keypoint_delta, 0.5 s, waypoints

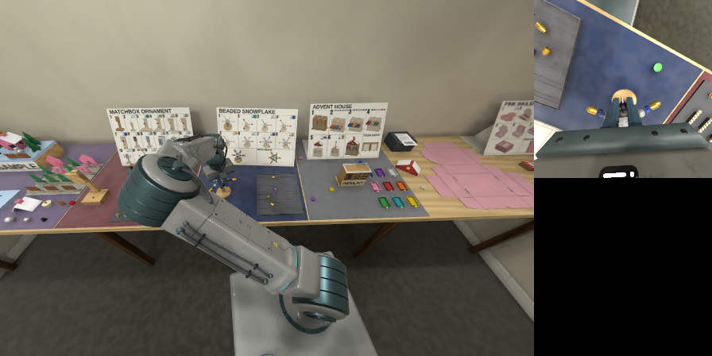R -192 608 499, 0 100 0, -85 -1 -53, 12. Base. Camera 712, 0 75 66, 100 0 0

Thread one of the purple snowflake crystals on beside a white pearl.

R501500499512500509487500493 B500500500
